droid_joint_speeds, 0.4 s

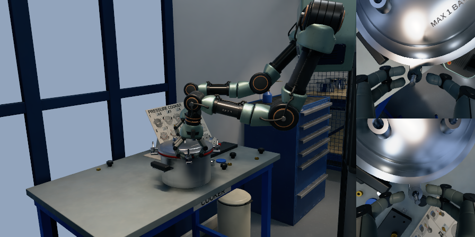R joints 36 -11 55 1 -85 -7, 615 -92 151, 8 18 -98, 97 22 12, 35, tips 0 -27 130, 12 25 131, -12 25 131. L joints 14 -7 89 -1 -93 24, 529 174 149, 16 -10 -98, -91 -39 -11, 34, tips 0 26 129, 12 -25 130, -12 -25 131. Torso joints 943. Base. Camera 182 1314 556, 31 -93 -20, -95 -31 -4

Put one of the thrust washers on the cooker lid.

[-0.03, -0.01, 0.25, -0.01, -0.22, 0.00, 0.72, 0.000, 0.000, 0.000, 0.000, 0.000, 0.000, 0.000, 0.000, 0.000, 0.02, 0.00, 0.17, 0.00, -0.19, 0.00, 0.73, 0.000, 0.000, 0.000, 0.000, 0.000, 0.000, 0.000, 0.000, 0.000, 0.000, 0.000, 0.000, 0.000]
